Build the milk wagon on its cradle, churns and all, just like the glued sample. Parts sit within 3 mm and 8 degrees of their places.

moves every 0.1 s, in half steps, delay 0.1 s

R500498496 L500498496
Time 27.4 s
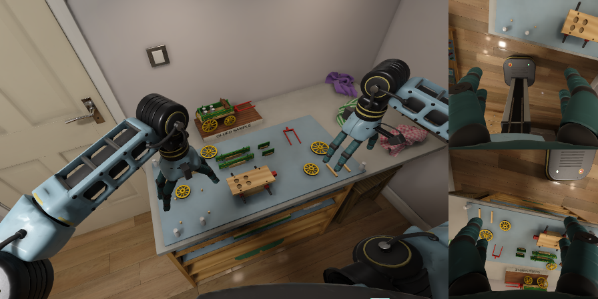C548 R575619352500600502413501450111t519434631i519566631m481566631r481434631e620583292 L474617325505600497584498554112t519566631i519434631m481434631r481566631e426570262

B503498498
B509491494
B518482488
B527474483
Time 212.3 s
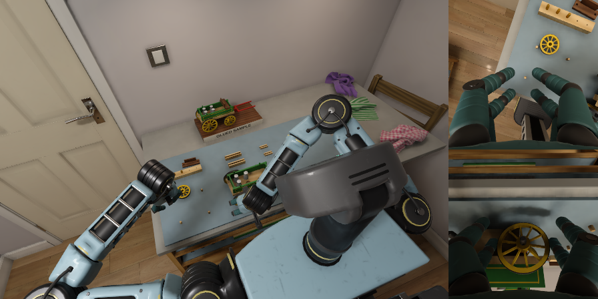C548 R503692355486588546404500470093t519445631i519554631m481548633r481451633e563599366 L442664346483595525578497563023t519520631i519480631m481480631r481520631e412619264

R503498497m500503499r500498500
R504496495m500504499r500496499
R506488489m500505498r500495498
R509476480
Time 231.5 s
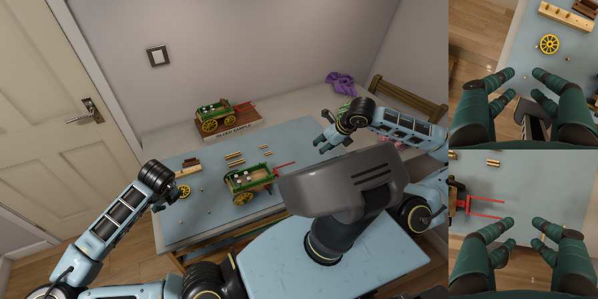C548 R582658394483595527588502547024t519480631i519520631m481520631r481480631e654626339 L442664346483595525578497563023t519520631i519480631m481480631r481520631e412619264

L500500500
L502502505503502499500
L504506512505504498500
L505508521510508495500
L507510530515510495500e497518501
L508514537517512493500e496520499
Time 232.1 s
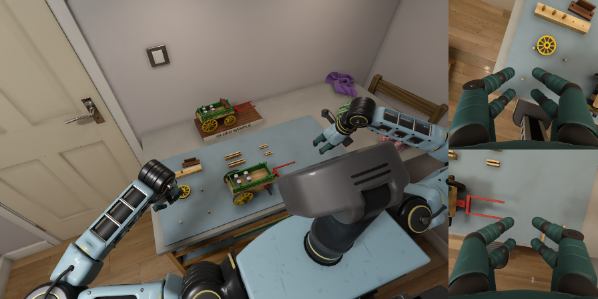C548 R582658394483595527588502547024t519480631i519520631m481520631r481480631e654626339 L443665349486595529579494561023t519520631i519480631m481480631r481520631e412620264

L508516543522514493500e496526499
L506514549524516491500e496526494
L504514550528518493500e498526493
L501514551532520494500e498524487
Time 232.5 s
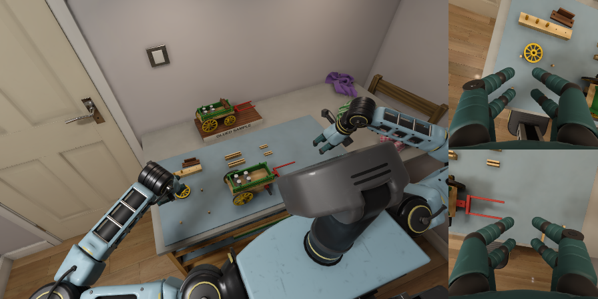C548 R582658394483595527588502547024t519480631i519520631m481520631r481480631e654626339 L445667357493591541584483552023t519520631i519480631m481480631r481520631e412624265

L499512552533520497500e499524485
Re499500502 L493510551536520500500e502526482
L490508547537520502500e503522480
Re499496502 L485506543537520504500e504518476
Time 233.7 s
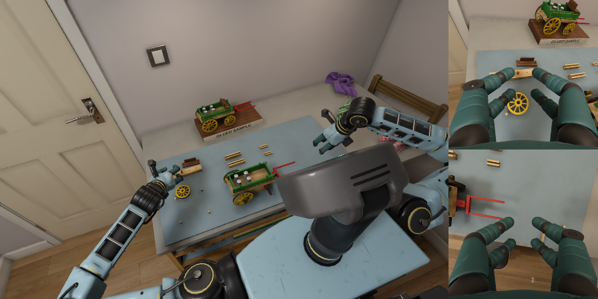C548 R582658394483595527588502547024t519480631i519520631m481520631r481480631e654626339 L440669378509554583598481502023t519520631i519480631m481480631r481520631e413630256

L508500503521522518500e502494494
L512500502517520517500e499498496
L513500498514518513500e501498498
L511500498511516510500e501502498
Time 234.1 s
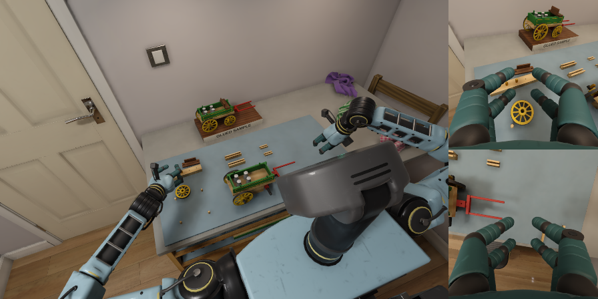C548 R582658394483595527588502547024t519480631i519520631m481520631r481480631e654626339 L442670379515546588599492487023t519520631i519480631m481480631r481520631e413629255

L510500497509512510500e498502499
L507500498506508506500e500502500
Le499502502
L503500499e499500502
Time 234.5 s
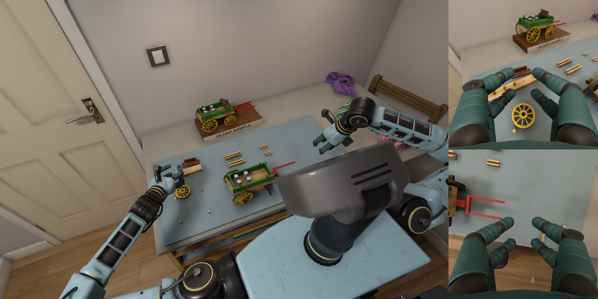C548 R582658394483595527588502547024t519480631i519520631m481520631r481480631e654626339 L443670378519542589598497481023t519520631i519480631m481480631r481520631e414629254

Le499500502
Le499500502
Le499502502
Le500500500
hold
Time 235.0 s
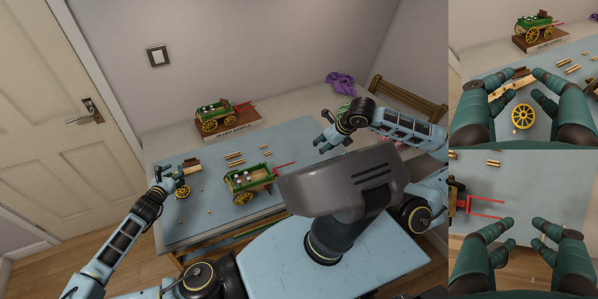C548 R582658394483595527588502547024t519480631i519520631m481520631r481480631e654626339 L443670379519542589598498480023t519520631i519480631m481480631r481520631e413629255

hold
L501516498t500512500i500488500m500488500r500512500
L503534499500502500500t500523500i500476500m500476500r500524500
L503544499t500525500i500474500m500474500r500526500
L501542498
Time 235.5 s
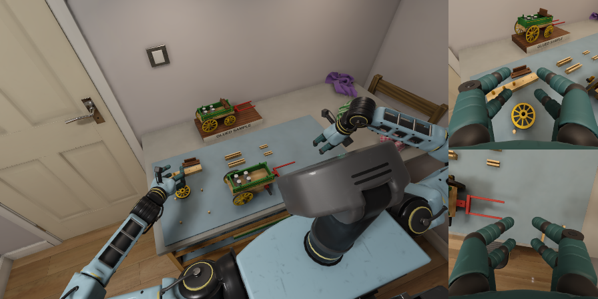C548 R582658394483595527588502547024t519480631i519520631m481520631r481480631e654626339 L443674379520542589598498479054t519536632i519465632m481466632r481535632e413630256

L501538498
L501538496
L503536497e500516511
Re499500502 L503538499e502532505
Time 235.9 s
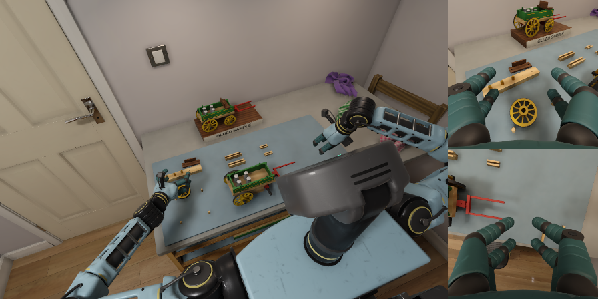C548 R582658394483595527588502547024t519480631i519520631m481520631r481480631e654626339 L443680379520542589598498479078t519547631i519453631m481453632r481547631e413632257

L503546499e505548498
L499560497e510562497
L495564496
L491554495
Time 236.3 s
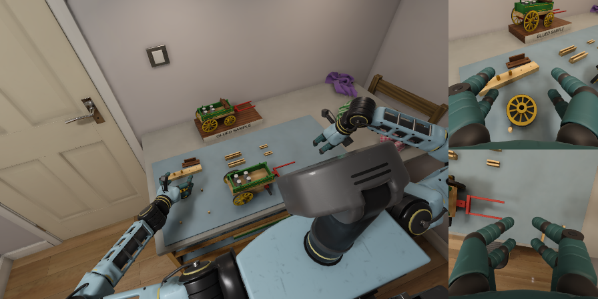C548 R582658394483595527589502547024t519480631i519520631m481520631r481480631e654626339 L444689379521542588598498478079t519548631i519452631m481452631r481548631e414641257

L495532496
hold
hold
hold
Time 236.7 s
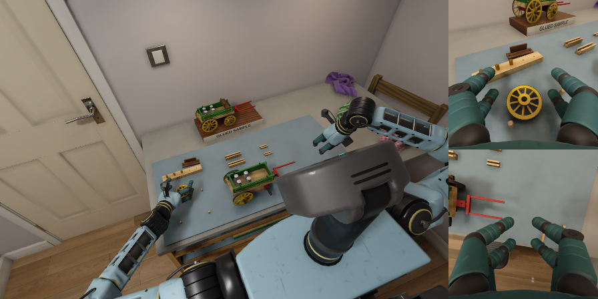C548 R582658394483595527588502547024t519480631i519520631m481520631r481480631e654626339 L443694379520542589598498479079t519548631i519452631m481452631r481548631e415644257

L503514497
L503526497500498500500
L505532498
L504528499
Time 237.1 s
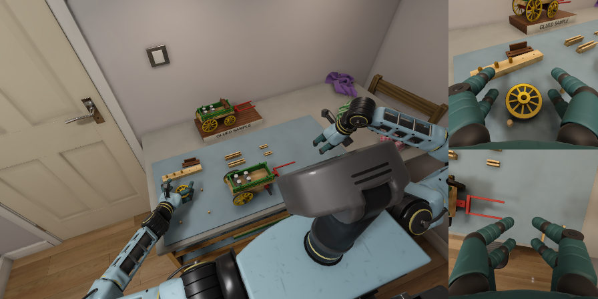C548 R582658394483595527588502547024t519480631i519520631m481520631r481480631e654626339 L443697379520542589598498479079t519548631i519452631m481452631r481548631e416648257

L503516499
hold
hold
hold
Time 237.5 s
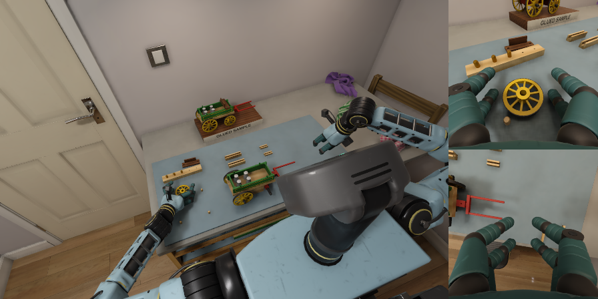C548 R582658394483595527588502547024t519480631i519520631m481520631r481480631e654626339 L444700379519542589598498480079t519548631i519452631m481452631r481548631e417650257

L501500496t500495500i500505500m500505500r500495500
L499502496t500497500i500504500m500504500r500496500
L499502496502500501500t500485499i500523498m500523498r500477498
Lt500496500i500504500m500504500r500496500
Lt500496500i500503500
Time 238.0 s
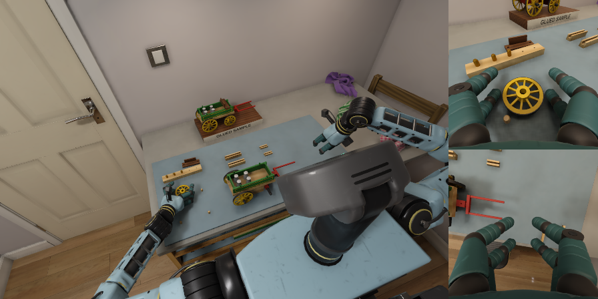C548 R582658394483595527588502547024t519480631i519520631m481520631r481480631e654626339 L444701378519542589598498480057t519538631i519464631m481461631r481539631e417650256

Li500497500m500501500r500499500
Lm500503500r500497500
L501496498
L501488498
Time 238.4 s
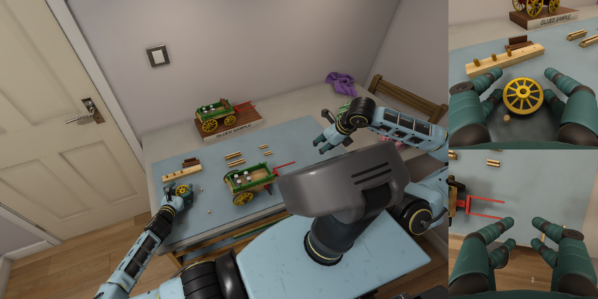C548 R582658394483595527588502547024t519480631i519520631m481520631r481480631e654626339 L444701378519541589598498480058t519537631i519463631m481460631r481540631e417651256

L501478498e497490497
L499468497m500503499r500497499e496486499
L498464499m500504499r500496499e495482496
L499472497e496484499
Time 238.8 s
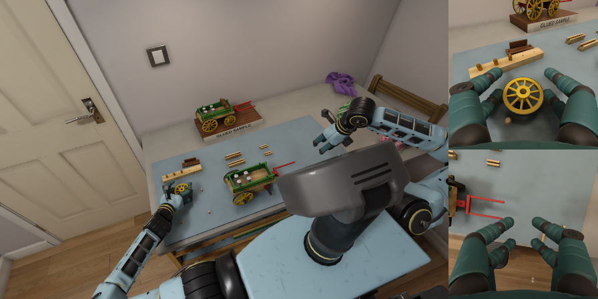C548 R582658394483595527588502547024t519480631i519520631m481520631r481480631e654626339 L443697378519541589598498480058t519537631i519463631m481461631r481539631e417649256

L501484498m500504500r500496500e498492499
Le500500500
Lm500505500r500495500
hold
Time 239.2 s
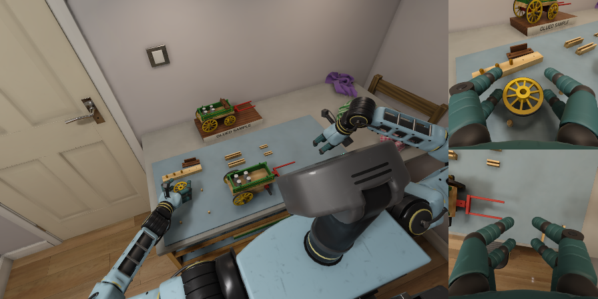C548 R582658394483595527588502547024t519480631i519520631m481520631r481480631e654626339 L443694378519541589598498480058t519537631i519463631m481461631r481539631e416647256

hold
L501478496498502499500m500506500r500494500
L503458497497504501500
L505440498495510502500e484434509
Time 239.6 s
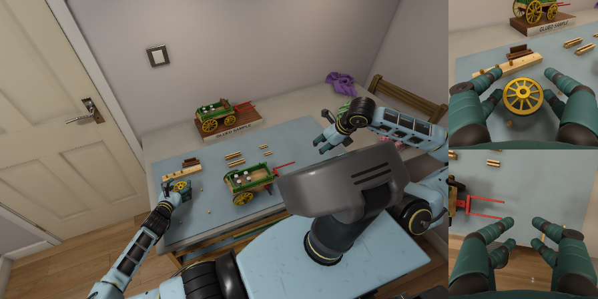C548 R582658394483595527588502547024t519480631i519520631m481520631r481480631e654626339 L443691378520542589598498479058t519537631i519463631m481461631r481539631e415644256

L505434498490516503500r500494500e487434508
L503428497489520502500m500507500e490440505
L517426495483528505500r500493500
L537422492478540507500
